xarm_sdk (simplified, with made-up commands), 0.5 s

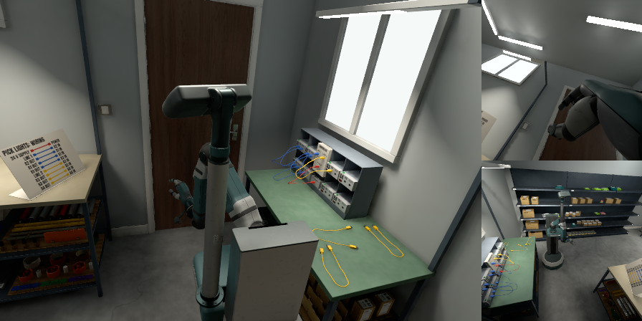R 527 257 238, 84 52 -15, 19 -3 98, 21, tips 15 22 124, 15 72 126, 7 43 74. Base. Camera -627 316 918, 86 -30 -41, -29 -95 10
arm.set_servo_cartesian([526.7, 256.6, 238.0, 98.8, -7.0, 120.4])
arm.set_gripper_position(184)
arm.move_thumb(14.8, 22.0, 124.1)
arm.move_index(15.2, 72.1, 125.6)
arm.move_middle(6.6, 43.4, 74.1)
base.move(0.0, 0.0, 0.0)

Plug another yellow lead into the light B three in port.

arm.set_servo_cartesian([525.4, 255.7, 238.3, 98.7, -6.9, 120.5])
arm.set_gripper_position(181)
arm.move_thumb(15.0, 21.9, 124.1)
arm.move_index(15.1, 72.2, 125.6)
arm.move_middle(6.6, 43.4, 74.2)
base.move(0.0, 0.0, -6.8)
